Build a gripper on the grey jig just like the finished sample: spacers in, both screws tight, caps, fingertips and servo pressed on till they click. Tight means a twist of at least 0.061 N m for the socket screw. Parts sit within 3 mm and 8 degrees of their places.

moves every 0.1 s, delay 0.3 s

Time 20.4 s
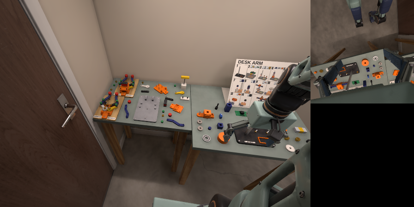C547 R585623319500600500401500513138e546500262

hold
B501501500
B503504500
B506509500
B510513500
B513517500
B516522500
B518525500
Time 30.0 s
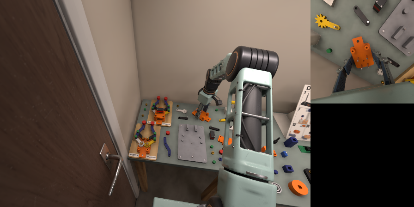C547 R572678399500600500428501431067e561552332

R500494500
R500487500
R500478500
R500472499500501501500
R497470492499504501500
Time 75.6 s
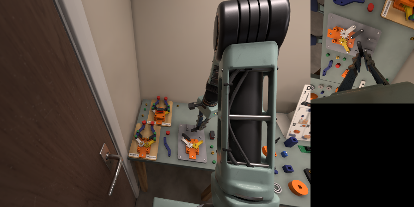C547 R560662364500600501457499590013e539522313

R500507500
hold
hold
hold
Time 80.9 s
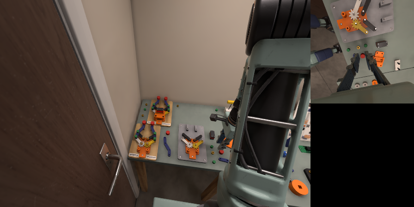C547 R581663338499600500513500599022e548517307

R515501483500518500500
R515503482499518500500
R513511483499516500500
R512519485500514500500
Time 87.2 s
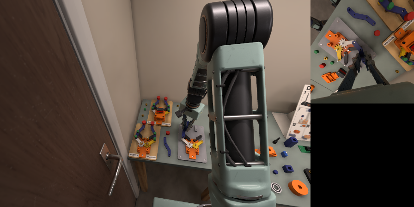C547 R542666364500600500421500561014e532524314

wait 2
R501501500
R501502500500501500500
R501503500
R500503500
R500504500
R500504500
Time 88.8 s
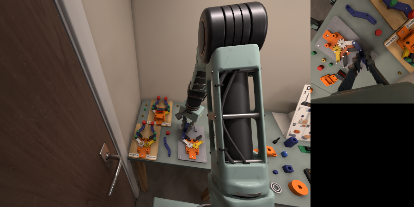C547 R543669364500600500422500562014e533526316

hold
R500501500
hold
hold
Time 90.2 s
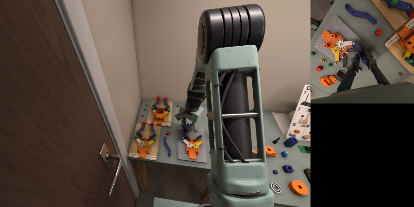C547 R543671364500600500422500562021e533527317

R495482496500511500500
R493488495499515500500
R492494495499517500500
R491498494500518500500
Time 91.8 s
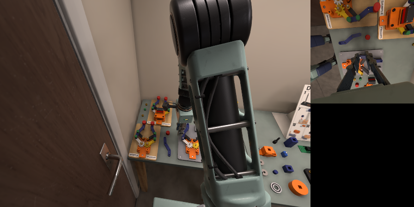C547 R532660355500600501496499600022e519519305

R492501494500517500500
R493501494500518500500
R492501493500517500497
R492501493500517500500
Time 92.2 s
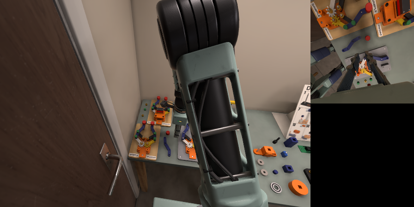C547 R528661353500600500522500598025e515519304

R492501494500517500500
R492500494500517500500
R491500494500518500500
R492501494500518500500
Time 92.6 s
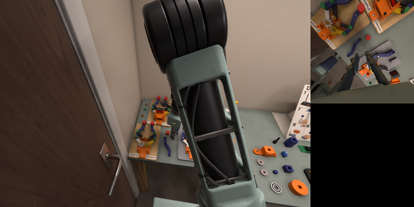C547 R525661350500600500547500588024e511519301

R492502494500517500500
R492502494500517500504
R492504494500518500500
R492508494500517500500
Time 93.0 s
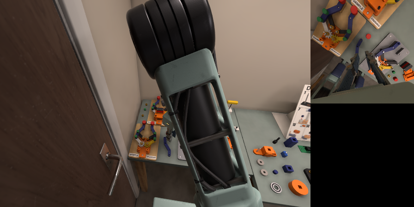C547 R521661347500600500569500572024e506519299

R494516494500514500497
R495523495500511500500
R497526498
R499524500500502500500e496516517
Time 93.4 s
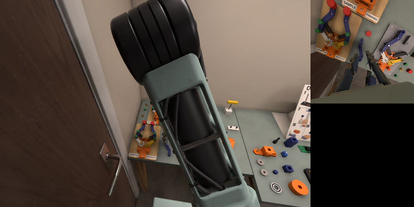C547 R518664345500600501585500552028e502521298

R500519500
R500513500
R500507500
hold
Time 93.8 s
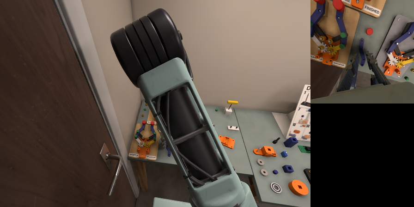C547 R517675343501600500589500545026e499527304

hold
hold
hold
R500500500500500500483
hold
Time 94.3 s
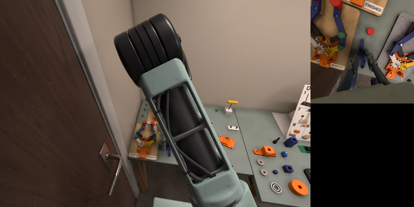C547 R517677344500600500589500545026e499529307

hold
hold
hold
hold
hold
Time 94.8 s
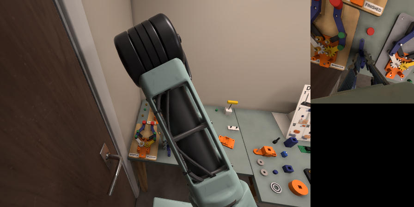C547 R517677344500600500589500545015e499529307

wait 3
R500493500
R500485500
R500477500
R500471500500499500500
R502470501499494500500
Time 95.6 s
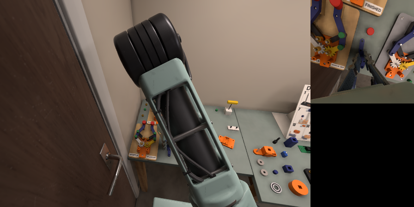C547 R517676343500600500589500545014e499529306

R505473502499489500500
R508482504500485500500
R509491504500483500500
R509496504500482500500
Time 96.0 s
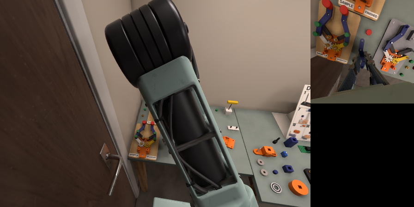C547 R517665344500600500588500548014e500522298

R509498504500482500500
R509499504500482500500
R509500504500482500500
R509501504500482500500
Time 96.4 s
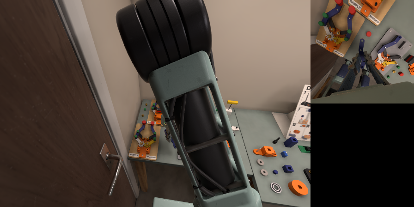C547 R521659345500600500573500568014e505518296

R509500504500482500500
R509500504500482500500
R510500504500482500500
R509500504500482500500
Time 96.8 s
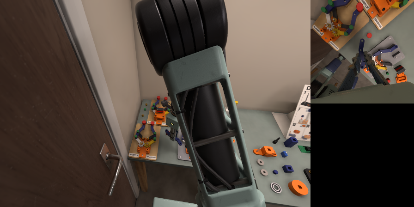C547 R525659347500600500551500586014e510518298

R509500504500482500500
R509500503500482500500
R509500503500482500500
R509500503501482500500
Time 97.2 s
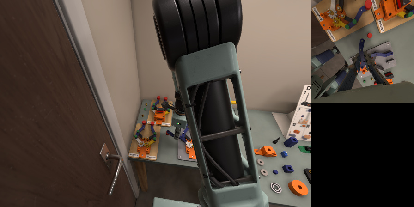C547 R529659349500600500526500597014e514517301

R509500504500482500500
R509500503500482500500
R509500504500482500500
R510500504500482500500
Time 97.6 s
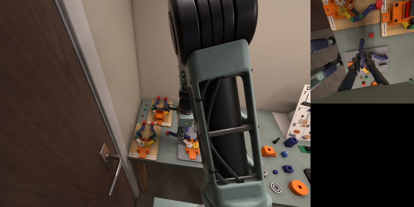C547 R532659350500600500501500600014e519517302

R510500504500482500500
R509500503500482500500
R508500504500482500500
R509500504500482500500
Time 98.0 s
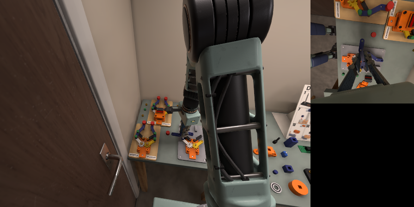C547 R537659352500600500471500596014e524517304

R509500504500482500500
R509500504500482500500
R509500503500482500500
R509500503500482500500
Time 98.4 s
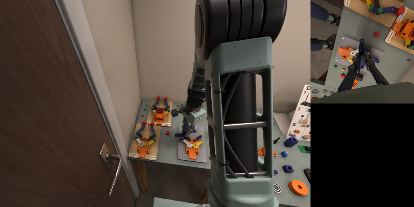C547 R541659354500600500446500584014e528517305

R509500504501482500500
R509500504500482500500
R509500504500482500500
R509500504500482500500
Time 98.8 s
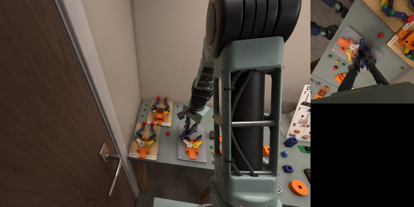C547 R544659355500600500425500566014e533517306

R509500504500482500500
R508499504500482500500
R509499504500481500500
R509500504500482500500
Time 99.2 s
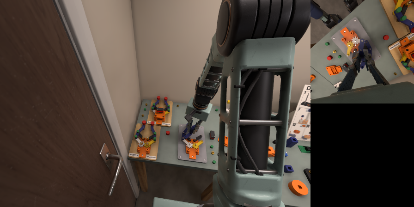C547 R548659357500600500411500546014e538518307

R509500503500483500500
R509500504500482500500
R510500504500482500500
R510501504500482500500
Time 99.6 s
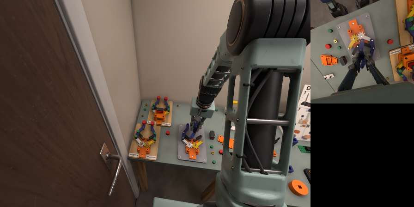C547 R552659359500600500401500516014e542518308

R509501503501482500500
R509502503501482500500
R508504504500483500500
R507508504500486500500
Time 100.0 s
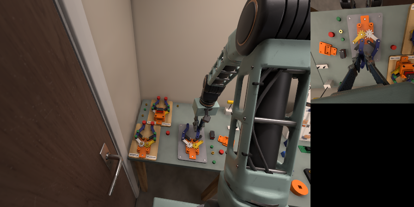C547 R556659361500600500401500488014e547519309

R505511502500490500500
R503512501500495500500
R501511501
R500508500
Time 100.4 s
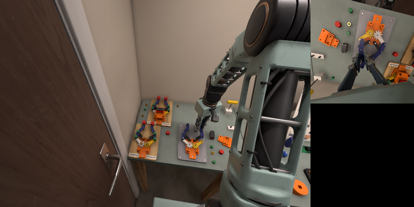C547 R560661362500600500407500464014e552521310

hold
hold
hold
R499499500500499500500
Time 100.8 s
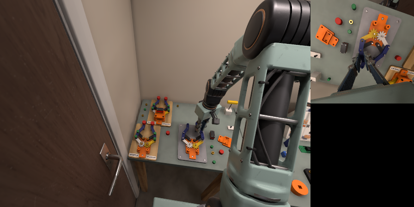C547 R561666362500600500408500460014e553524313

hold
R500500500
hold
hold
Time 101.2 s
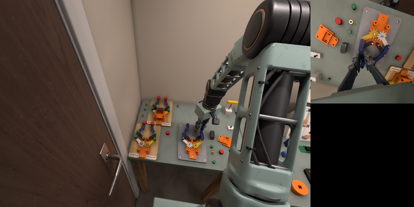C547 R561666362500600500409500459014e553524313

hold
R500501500
R501501499
R501502499
R501503499
R500503499
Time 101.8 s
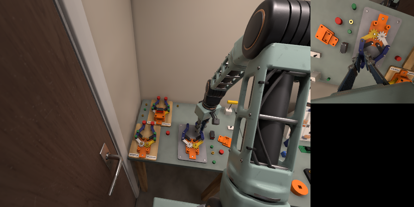C547 R561666362500600500409500459014e553524313

R500503499
R500504499
R500505500
R500504500
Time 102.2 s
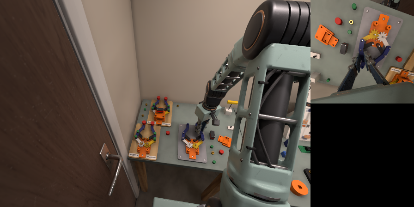C547 R561667362500600500409500459014e553524313

R500504500
R500504500
R500503500
R500503500
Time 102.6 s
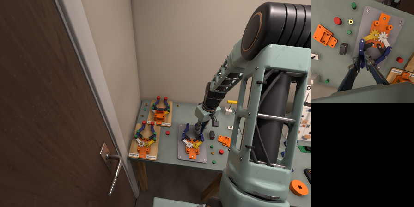C547 R561669362500600500409500459014e554525314

R500503500
R500503500
hold
R500501500
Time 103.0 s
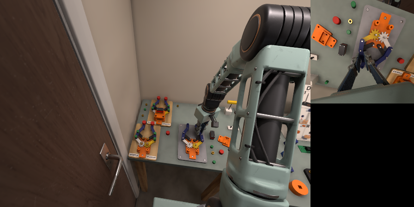C547 R561670362500600500409500459014e554526315

hold
hold
R500501500500500500514
R500501500500500500507
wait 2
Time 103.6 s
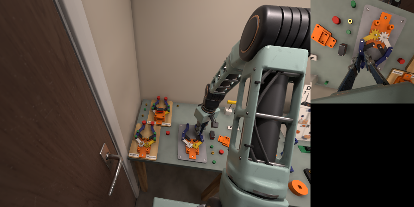C547 R561671362500600500409500459014e554526316

R500500500
hold
hold
hold
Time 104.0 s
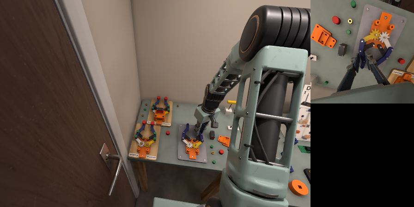C547 R561671362500600500409500459021e554527316

R500494500
R500487499
R502481495
R505479491
R509486481
R514495473
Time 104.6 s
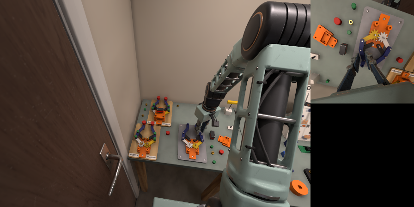C547 R561667362500600500409500459021e554525314

R517501469
R517502469
R516504468
R516506469
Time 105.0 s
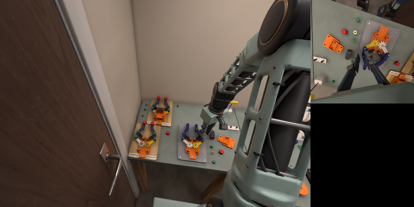C547 R565663354500600500409500459021e555519307

R514514474
R510521482
R505525491
R502523497
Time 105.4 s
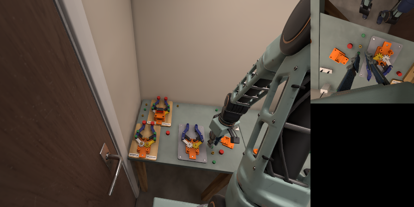C547 R573665339500600500409500459021e560516302

R500518500
R500512501
R500507500
hold
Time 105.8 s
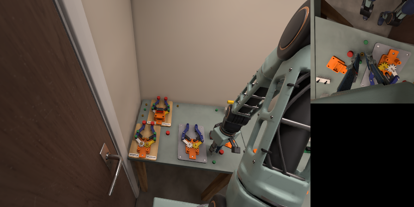C547 R575674336499600500409499459021e565522307

hold
hold
hold
R500500500500500500487
hold
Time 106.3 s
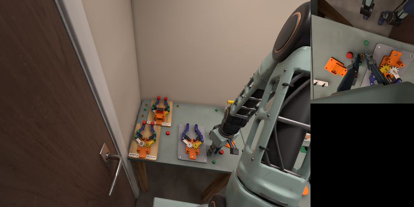C547 R575677336500600500409500459021e566524309

hold
hold
hold
hold
R500500500500500500496
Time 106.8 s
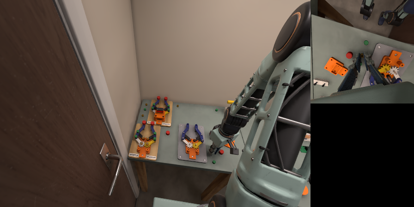C547 R575677336500600500409500459012e566524309

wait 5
R500493500
R500485501
R500476500
R499472500500499500500
R494473502500494500500
R487477504499488500500
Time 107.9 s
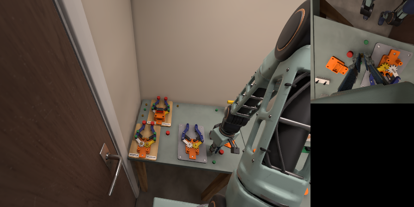C547 R575674336500600500409500459012e565522307

R483487504499484500500
R482495505500482500500
R483500505500482500500
R483500505500482501500
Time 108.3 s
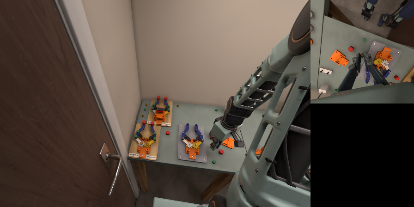C547 R572663337500600500413500451012e560515299

R482500505500482501500
R482500505500483500500
R481500506500483500500
R481500506500482500500
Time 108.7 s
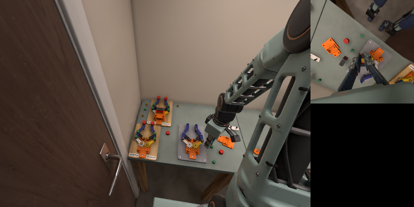C547 R566662338500600500427500432012e558514298

R482500505500482500500
R483500505500482501500
R483500505500482501500
R484501505500483500500
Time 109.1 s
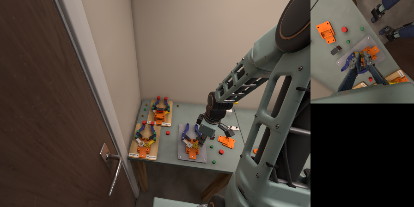C547 R556662341500600500451500413012e556514300

R485503505501486500500
R487506504501489500500
R493509502500494500500
R498511500500497500500
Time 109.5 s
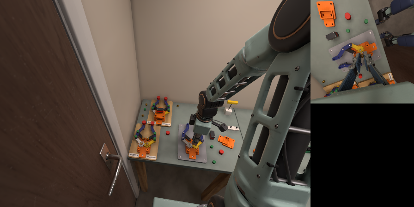C547 R550662343500600499473499404012e555515301

R500507500
hold
hold
hold
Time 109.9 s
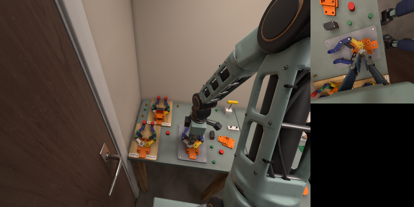C547 R545665344500600500487500401012e554517305

hold
R500501500
hold
R501502500
R501503500
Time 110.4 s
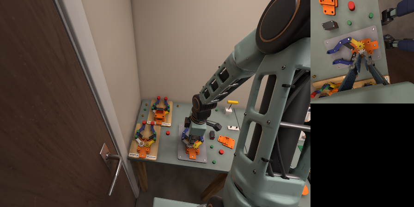C547 R545666344500600500487500401012e554517305

R500504500
R499504500
R500505500
R500505500
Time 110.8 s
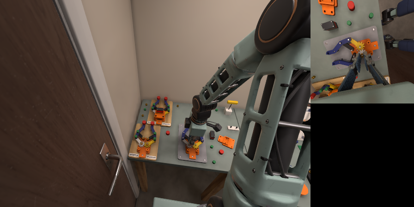C547 R546667344500600500487500401012e554518306

R500505500
R501505500
R501504500
R500503500
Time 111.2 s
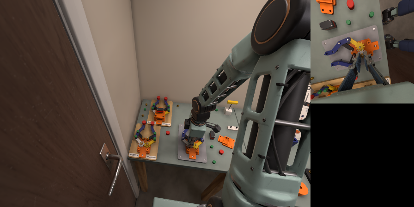C547 R545669344500600500487500401012e553519307

R500502500
R500502500
hold
hold
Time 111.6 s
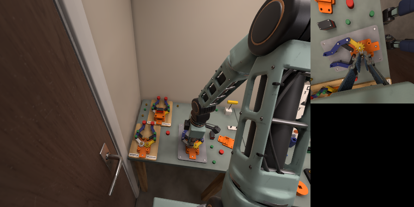C547 R546671344500600500487500401012e553520309

R500501500500500500514
R500501500500500500506
hold
R500500500
hold
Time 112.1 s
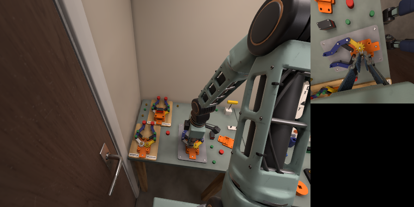C547 R546671344500600500487500401013e553520309

hold
R500494500
R500486500
R500479503500502500500e498488484
R499476507500505501500
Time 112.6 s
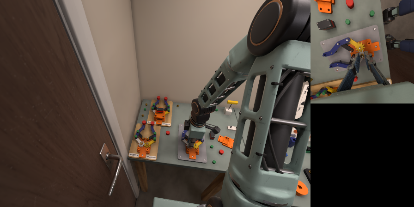C547 R546671344500600500487500401019e553521309

R498482516500510501500
R498492523500515501500
R497500527500517502500
R496502527500517502500
